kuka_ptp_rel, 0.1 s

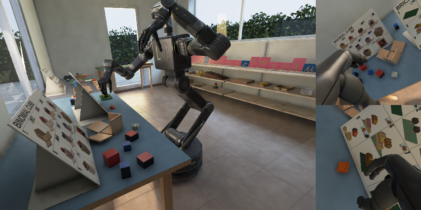R joints 45 30 -38 105 48 -79 5, 509 -111 845, 0 -1 -100, 76 65 -1, 46, tips 15 17 124, 24 77 125, 6 77 125, -10 40 66, -22 39 59. L joints 81 74 -31 123 85 -105 42, 377 342 1127, 0 0 -100, -100 0 0, 96, tips 15 12 123, 21 -106 124, 4 -106 125, -13 -107 122, -28 -104 102. Torso joints 251. Base. Camera 793 1081 1146, -48 -81 -34, -85 53 -6

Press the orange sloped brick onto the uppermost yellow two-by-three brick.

R: PTP_REL {A1 1.24, A2 -2.60, A3 -1.86, A4 -3.99, A5 1.81, A6 1.49, A7 -5.37}
R: GRIP(45.6)
